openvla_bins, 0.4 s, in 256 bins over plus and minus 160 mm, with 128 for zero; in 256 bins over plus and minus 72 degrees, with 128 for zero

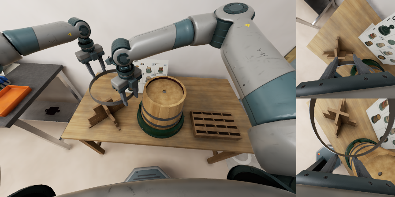R -89 4 575, -2 61 80, 66 -59 46, 61. L -298 -146 686, 0 62 78, 66 -59 46, 61. Base. Head -5 52. Camera 786, 0 -62 -79

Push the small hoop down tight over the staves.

234 111 139 128 114 110 121 210 142 114 128 114 111 120 128 128 128 128 128
